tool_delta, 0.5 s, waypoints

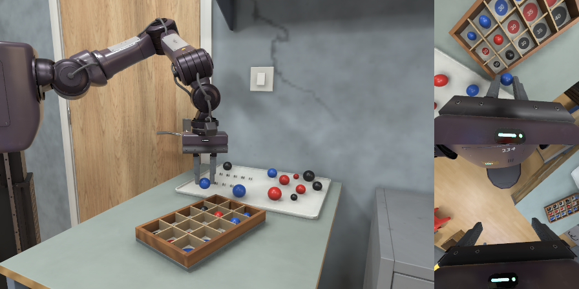R -492 -134 546, 0 100 0, 90 0 44, 110. L -30 247 736, 0 100 1, -99 0 -10, 27. Base. Camera 336, 0 21 98, 100 -1 0

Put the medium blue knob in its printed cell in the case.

R500500500500500500500 L601481501500500500473 B500500500
